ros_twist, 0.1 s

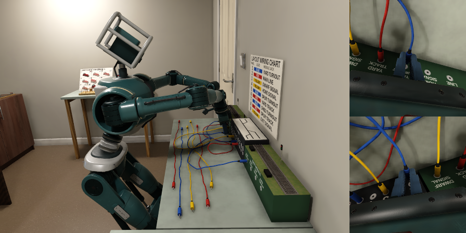R 512 131 48, 20 17 -96, 0 98 17, 11. L 513 316 50, 21 -9 -97, -1 100 -9, 11. Base. Camera 324 -1049 508, -6 95 -30, 100 5 -5

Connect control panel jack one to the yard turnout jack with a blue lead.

right_twist: {linear: {x: 0.004, y: 0.003, z: 0.004}, angular: {x: 0.00, y: 0.00, z: 0.00}}
right_gripper: {position: 0.000}
left_twist: {linear: {x: 0.000, y: 0.000, z: 0.000}, angular: {x: 0.00, y: 0.00, z: 0.00}}
left_gripper: {position: 0.000}
cmd_vel: {linear: {x: 0.000, y: 0.000}, angular: {z: 0.00}}
